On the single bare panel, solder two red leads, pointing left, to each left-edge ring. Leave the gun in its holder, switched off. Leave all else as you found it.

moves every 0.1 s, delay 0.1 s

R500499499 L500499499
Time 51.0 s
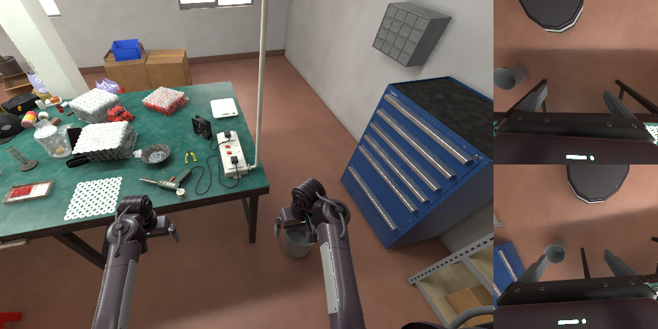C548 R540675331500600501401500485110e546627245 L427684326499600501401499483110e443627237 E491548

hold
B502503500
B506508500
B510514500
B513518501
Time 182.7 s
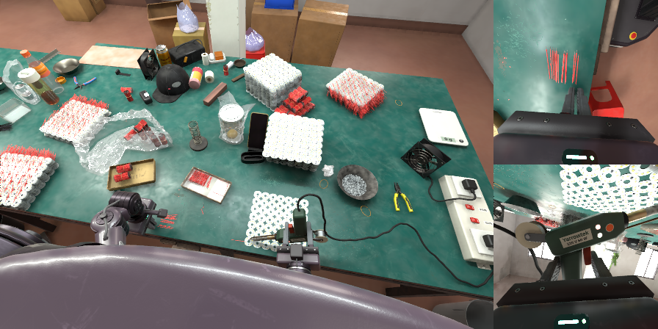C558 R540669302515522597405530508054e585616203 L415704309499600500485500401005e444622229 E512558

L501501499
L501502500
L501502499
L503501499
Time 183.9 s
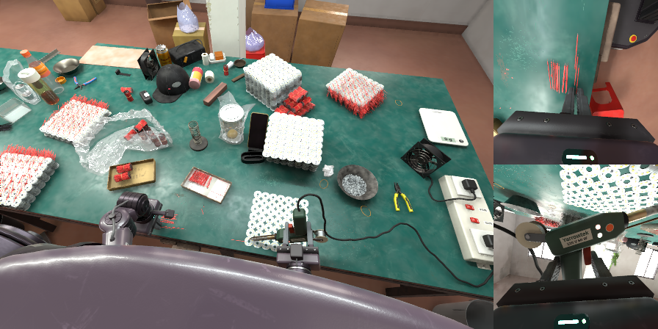C558 R540669302515522597405530508054e585616204 L421704309498600500485500401005e443622227 E512558

L502502498
hold
hold
L501502498
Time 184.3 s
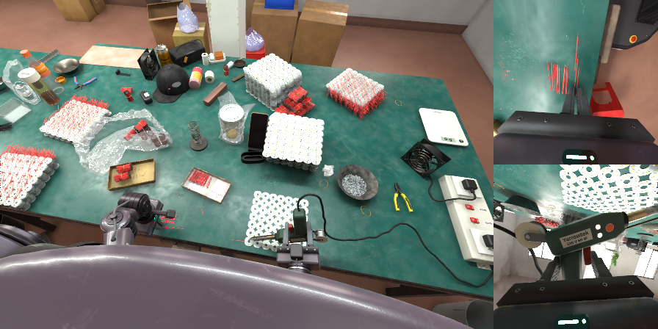C558 R540669302515522597405530508054e585616204 L421704309498600500485500401005e443622227 E512558

L500502498500500499495
hold
hold
hold
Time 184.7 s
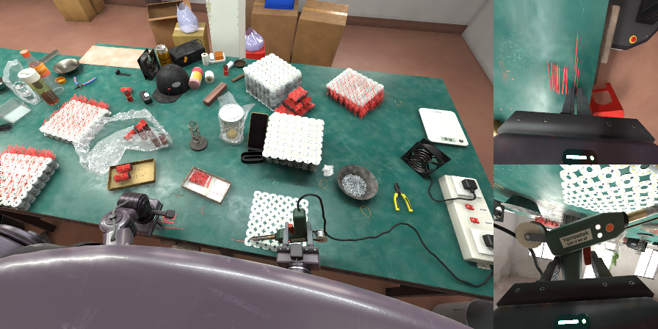C558 R540669302515522597405529508054e584616204 L421704309499600500485500401005e444622228 E512558

L500502498
L500502500500499500500
hold
L500497500
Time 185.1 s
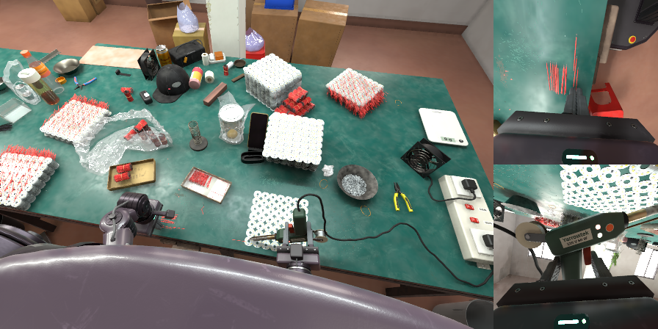C558 R540669302515522597405529508054e585616204 L421705308499600500486499401001e444622228 E512558

L503492499
L516488498
L531489496
L542493495501502502500
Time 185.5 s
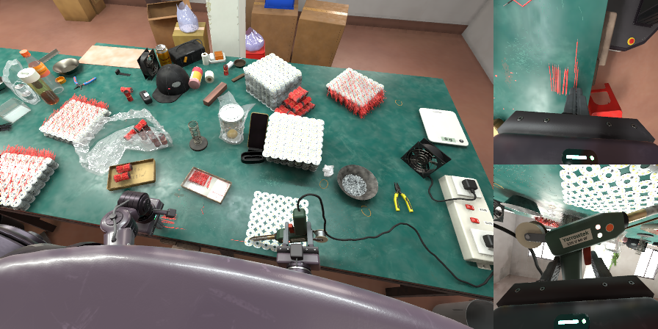C558 R540669302515522596405530508054e585616203 L424702308499600500486499401000e446621226 E512558

L549496495501503504500
L550498493501503504500
L550499492501503503500
L551499492501503503500
